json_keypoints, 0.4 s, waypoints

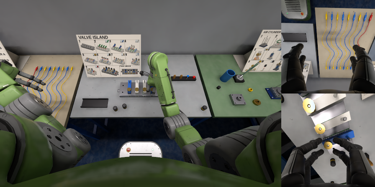R 486 -77 91, 0 0 -100, 93 -36 0, 27, tips 18 -23 146, 18 20 146, -18 21 146, -18 -20 146. L 402 576 252, 0 0 -100, 0 100 0, 126, tips 18 74 147, 18 -74 147, -18 -74 147, -18 74 147. Base. Head 0 62. Camera 98 2 752, 47 0 -88, 0 -100 0
{"right": {"points": [486.2, -77.3, 210.6, 464.3, -68.8, 90.6, 508.4, -85.7, 90.6], "thumb": [18.4, -22.8, 146.5], "index": [18.4, 20.5, 146.3], "middle": [-18.4, 20.6, 146.0], "ring": [-18.4, -20.3, 146.2]}, "left": {"points": [402.2, 575.8, 371.7, 402.2, 648.9, 251.8, 402.0, 502.8, 251.7], "thumb": [18.4, 74.0, 146.6], "index": [18.4, -74.1, 146.5], "middle": [-18.4, -74.1, 146.5], "ring": [-18.4, 74.1, 146.5]}, "base": [0.0, 0.0, 0.000], "head": [0.001, 1.082]}

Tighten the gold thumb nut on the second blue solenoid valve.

{"right": {"points": [489.6, -79.6, 221.3, 462.9, -78.8, 101.2, 517.2, -78.9, 101.4], "thumb": [18.4, -24.7, 146.6], "index": [18.4, 25.5, 146.6], "middle": [-18.4, 24.0, 146.2], "ring": [-18.4, -25.3, 146.5]}, "left": {"points": [402.2, 576.0, 371.7, 402.1, 649.0, 251.7, 402.0, 502.9, 251.7]}, "base": [0.1, 0.1, 0.000], "head": [0.000, 1.081]}
